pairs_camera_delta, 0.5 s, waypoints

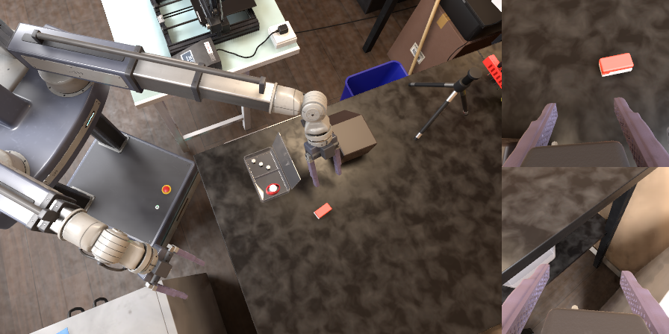R -156 291 838, 61 51 61, -45 85 -26, 80. L 222 28 931, 28 73 62, -88 45 -13, 64. Camera 962, -1 -29 -96

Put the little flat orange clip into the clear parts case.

R: position x=+0 y=+0 z=+0 rotation rx=+0.0 ry=+0.0 rz=+0.0 | L: position x=+24 y=+58 z=-16 rotation rx=+0.9 ry=-0.5 rz=+0.1
